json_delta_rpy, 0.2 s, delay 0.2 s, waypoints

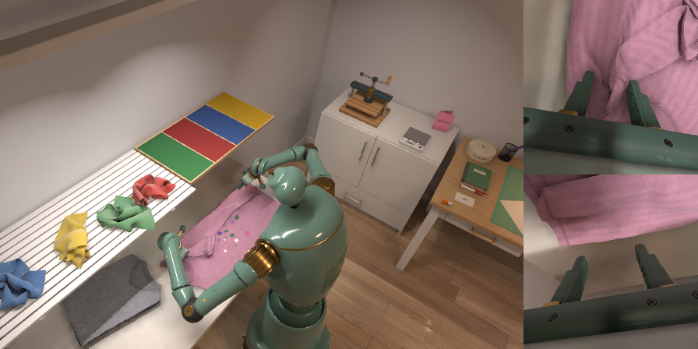R 535 -206 864, 46 1 -89, -2 100 0, 61. L 501 288 813, 13 -36 -92, -99 -5 -12, 42. Base. Camera -282 897 2302, 38 -60 -70, -80 -60 8

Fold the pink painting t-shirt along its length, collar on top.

{"right": {"rotation": {"roll": -0.1, "pitch": 0.1, "yaw": 0.0}}, "left": {"position": {"x": 0.2, "y": 0.1, "z": -0.1}, "rotation": {"roll": 0.5, "pitch": -0.5, "yaw": -0.4}, "grip": 0.21}, "base": {"forward": 0.2, "left": -0.2, "turn_left": 0.0}}
